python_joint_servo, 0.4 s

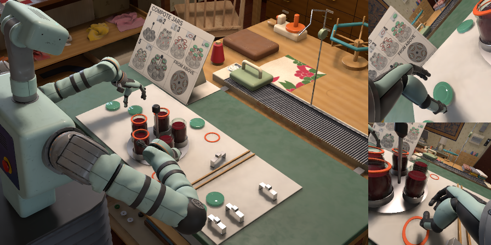R joints 42 50 -61 122 39 -70 111, 426 -76 48, 0 43 -90, 100 1 0, 8, tips 14 25 91, 14 55 92, 5 36 62. L joints 29 38 -13 98 54 -89 51, 551 292 61, 0 0 -100, -100 0 0, 72, tips 13 3 104, 18 -82 105, 4 -82 105. Torso joints 259. Base. Camera -345 -1130 1195, 50 62 -60, 77 -63 -1
right.servo_j([0.727, 0.875, -1.066, 2.134, 0.684, -1.226, 1.936])
right.gripper.move(0.008)
right.move_thumb(0.014, 0.025, 0.091)
right.move_index(0.014, 0.055, 0.092)
right.move_middle(0.005, 0.036, 0.062)
left.servo_j([0.508, 0.658, -0.235, 1.707, 0.948, -1.554, 0.889])
left.gripper.move(0.072)
left.move_thumb(0.013, 0.003, 0.104)
left.move_index(0.018, -0.082, 0.105)
left.move_middle(0.004, -0.082, 0.105)
torso.move(0.259)
base.move(0.000, 0.000, 0.000)

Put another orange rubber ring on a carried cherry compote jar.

right.servo_j([0.708, 0.861, -1.074, 2.110, 0.651, -1.201, 1.925])
right.move_thumb(0.014, 0.024, 0.091)
